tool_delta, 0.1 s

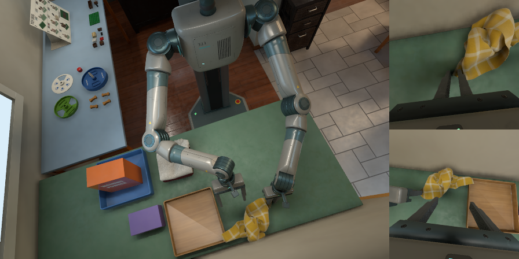R 7 1064 71, 10 91 -41, -97 0 -24, 100. L 209 1227 77, -8 96 -26, -97 -13 -20, 22. Base. Camera 1244, -15 91 38, 99 16 0

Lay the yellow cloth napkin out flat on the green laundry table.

R500500500 L500500502500500500497 B500500500
